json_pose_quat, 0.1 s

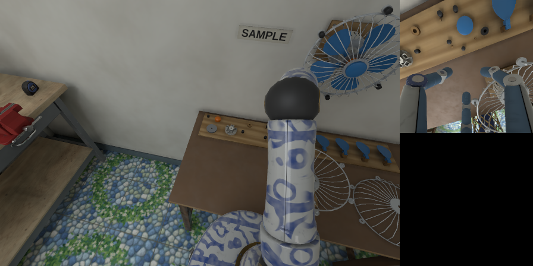R 582 -65 914, 3 -3 -100, -78 -63 0, 61, tips 0 -38 146, 34 19 147, -33 19 147. Base. Camera 14 168 1548, 61 14 -78, 23 -97 0
{"arm": {"position": [0.582, -0.065, 0.914], "rotation": [0.008, 0.901, -0.432, 0.020], "gripper": 0.061, "thumb": [0.000, -0.038, 0.146], "index": [0.034, 0.019, 0.147], "middle": [-0.033, 0.019, 0.147]}, "base": [0.000, 0.000, 0.000]}

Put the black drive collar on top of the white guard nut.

{"arm": {"position": [0.618, -0.067, 0.871], "rotation": [0.013, 0.968, -0.247, 0.038], "thumb": [0.000, -0.038, 0.147], "index": [0.033, 0.019, 0.147], "middle": [-0.033, 0.020, 0.146]}}
